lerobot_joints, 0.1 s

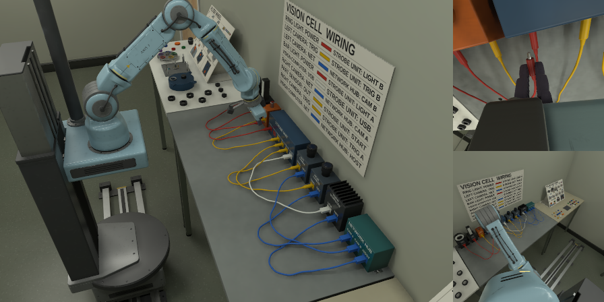R joints -4 44 -17 101 28 27 -45, 633 -70 72, 28 0 -96, 0 -100 0, 10. Torso joints 512. Base. Camera 165 -1224 863, 22 76 -61, 96 -29 -1
{"j1.pos": -4.0, "j2.pos": 43.7, "j3.pos": -17.0, "j4.pos": 101.5, "j5.pos": 28.5, "j6.pos": 27.3, "j7.pos": -44.8, "grip.pos": 14, "t1.pos": 512.0, "forward.pos": 0.0, "left.pos": 0.0, "turn_left.pos": 0.0}

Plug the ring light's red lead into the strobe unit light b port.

{"j1.pos": -0.4, "j2.pos": 44.4, "j3.pos": -15.7, "j4.pos": 100.4, "j5.pos": 28.1, "j6.pos": 27.6, "j7.pos": -47.2, "grip.pos": 0, "t1.pos": 511.9, "forward.pos": 0.0, "left.pos": 0.0, "turn_left.pos": 0.0}
